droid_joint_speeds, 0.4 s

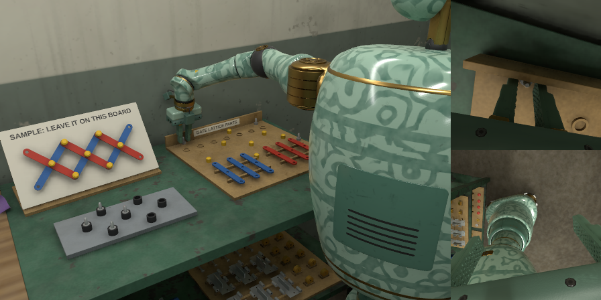R joints 137 51 -95 123 -97 121 -148, 344 -201 332, 0 0 -100, 0 -100 0, 110. L joints 95 43 111 65 -69 -76 -20, 234 776 33, 6 15 -99, 93 -37 0, 20. Torso joints 319. Base. Camera -804 -140 628, 74 53 -42, 57 -82 -3

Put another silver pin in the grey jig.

[0.00, 0.00, 0.00, 0.00, 0.00, 0.00, 0.00, 0.00, 0.00, 0.00, 0.00, -0.01, 0.00, 0.00, 0.01, 0.86, 0.000, 0.000, 0.000, 0.000]
